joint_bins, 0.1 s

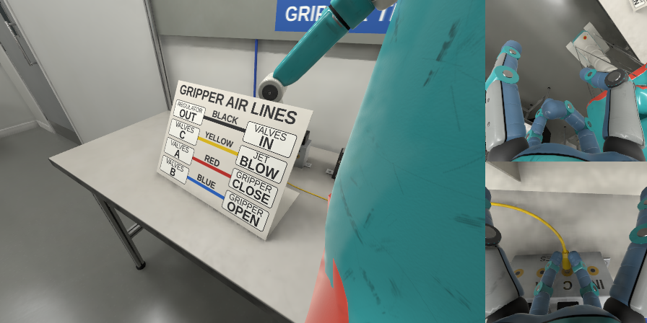R joints 47 79 -95 80 92 -40 60, 346 -584 54, 0 -7 -100, 68 -73 5, 95, tips 0 -95 108, 95 0 109, 0 13 126, -16 0 129. L joints 113 32 -58 73 -69 115 -16, 415 47 606, 0 0 -100, 0 -100 0, 50, tips 0 32 123, 73 0 123, 0 -32 123, 17 0 79. Torso joints 660. Base. Head -57 35. Camera 124 -74 411, 44 -69 -58, -84 -54 0

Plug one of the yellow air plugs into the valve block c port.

128 128 128 128 128 128 127 161 128 128 128 128 128 128 128 128 128 128 128 128 128 128 128 128 128 128 128 100 128 128 128 128 128 128 128 128 128 128 128 128 128 128 128 128 128 128
